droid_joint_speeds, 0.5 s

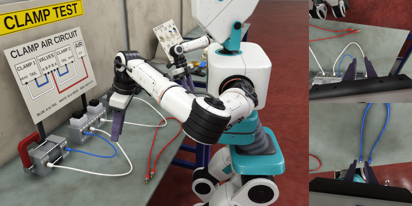R joints 49 93 -54 131 113 -92 -104, 213 -311 41, -35 26 -90, -60 -80 0, 30. L joints 132 67 -110 114 102 -91 45, 438 320 192, 24 0 -97, 0 100 0, 30. Torso joints 269. Base. Camera 177 1015 677, 16 -87 -46, -99 -16 -4

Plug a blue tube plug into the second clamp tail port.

[-0.09, -0.03, -0.08, -0.02, -0.12, 0.11, -0.04, 0.77, 0.00, 0.00, 0.00, 0.00, 0.00, 0.00, 0.00, 0.77, 0.000, 0.000, 0.000, 0.000]
